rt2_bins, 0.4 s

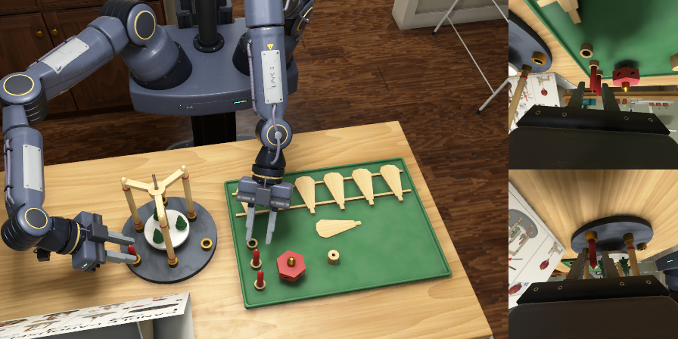R 611 -246 72, -5 71 -71, -100 -7 0, 32. L 631 32 86, 66 -24 -71, 35 94 0, 32. Base. Camera 1182 -77 1082, -59 10 -80, 16 99 1

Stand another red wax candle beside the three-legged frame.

0 120 97 169 128 129 121 101 136 125 120 128 127 128 175 128 128 128
